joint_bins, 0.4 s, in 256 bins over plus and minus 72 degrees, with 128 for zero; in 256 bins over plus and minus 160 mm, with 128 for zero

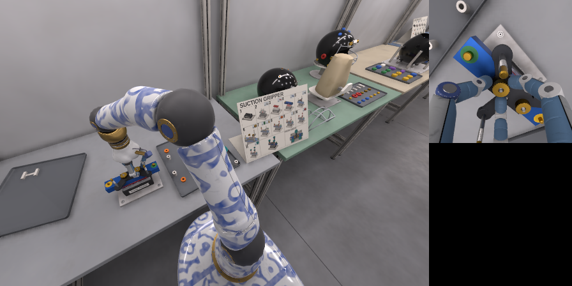R joints -12 23 18 96 -8 62 -75, 479 200 119, 0 0 -100, -29 96 0, 27, tips 0 -22 147, 19 10 146, -18 11 146. Torso joints 513. Base. Head -30 47. Camera 9 111 657, 59 -34 -73, -50 -87 0

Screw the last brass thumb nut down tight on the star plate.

133 129 135 128 125 128 76 34 128 130 128 125 127 128 131 125 128 127 128 128 128 128 128
